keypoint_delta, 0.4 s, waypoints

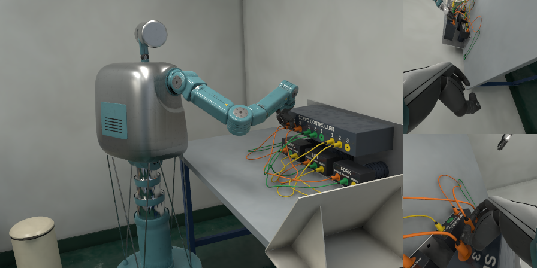R 366 490 1769, 40 91 5, -38 12 92, 3, tips 19 33 107, 19 58 108, 7 45 63. L -38 466 2351, 33 86 38, -76 0 65, 12, tips 18 -28 106, 17 -66 108, 7 -44 74. Base. Camera 653, -2 26 96, 100 7 0

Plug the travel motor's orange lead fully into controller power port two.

R509500501498501506500500497t500516492i504483488m500500501 L501500500496501503503501497t500500500i500499500m500500500 B500500500
